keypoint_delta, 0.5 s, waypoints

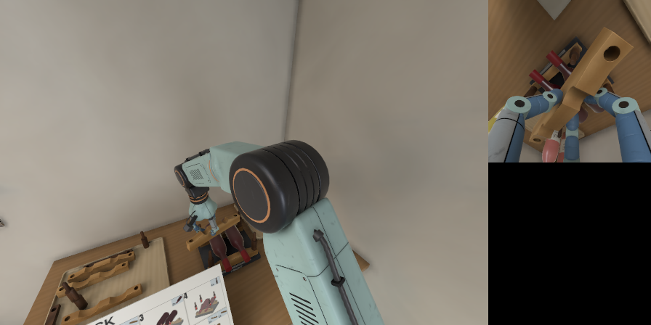R -126 505 471, 12 99 7, -69 4 72, 29, tips 0 -18 147, 19 16 148, -19 16 148. Base. Camera 743, 0 44 90, 100 0 0

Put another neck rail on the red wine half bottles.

R559537509488501509524497500t500528485i490479492m510480492
